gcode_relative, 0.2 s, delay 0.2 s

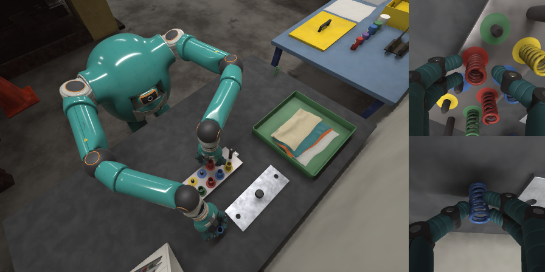R 773 -122 41, 44 12 -89, -26 97 0, 16, tips 0 -16 145, 12 15 146, -12 19 146. L 571 20 66, 0 1 -100, 86 50 1, 33, tips 0 26 145, 12 -24 147, -12 -24 146. Base. Camera 810 -165 777, -42 30 -86, 64 77 -5

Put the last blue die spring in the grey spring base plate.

T1 G91 G1 X0.0 Y0.0 Z0.0 A0.0 B0.0 C0.0 S1.5
T2 G91 G1 X0.5 Y0.9 Z15.4 A0.0 B0.0 C0.0 S33.1
